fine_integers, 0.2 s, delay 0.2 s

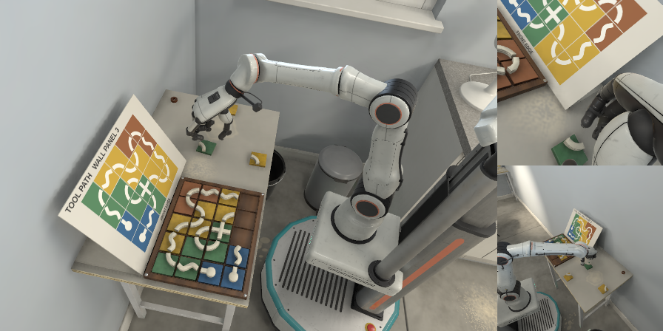R 637 13 75, -1 -1 -100, 79 62 -1, 32, tips 22 27 168, 24 98 157, 9 62 105, -14 57 94, -30 55 85. Base. Camera 312 756 930, 14 -62 -77, -93 -35 11
63728,1345,7494,-13766,-28201,116,3189,2226,2661,16761,2355,9809,15676,925,6151,10502,-1420,5700,9358,-3014,5539,8465,0,0,0

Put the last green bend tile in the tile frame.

66249,1015,5342,-10924,-29619,-734,1462,2406,3988,15432,2457,8852,15656,926,6189,10440,-1427,5765,9297,-3042,5518,8458,18,6,0
